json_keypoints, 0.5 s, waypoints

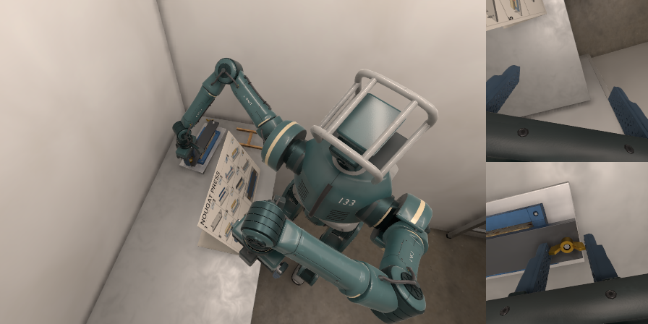R 217 -587 82, 0 0 -100, 92 38 0, 42. L 415 -28 455, 0 0 -100, 0 100 0, 110. Base. Camera 549 47 1073, -41 -37 -83, -67 74 0
{"right": {"points": [216.6, -587.0, 202.4, 188.4, -599.2, 82.4, 245.6, -575.7, 82.5]}, "left": {"points": [415.3, -27.8, 574.9, 415.3, 37.2, 454.9, 415.4, -92.8, 454.9]}, "base": [0.0, 0.0, 0.000]}

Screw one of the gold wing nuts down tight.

{"right": {"points": [216.4, -587.2, 202.5, 188.8, -594.5, 82.5, 244.6, -580.7, 82.6]}, "left": {"points": [415.3, -27.8, 574.9, 415.3, 37.2, 454.9, 415.3, -92.8, 454.9]}, "base": [0.1, -0.4, 0.000]}
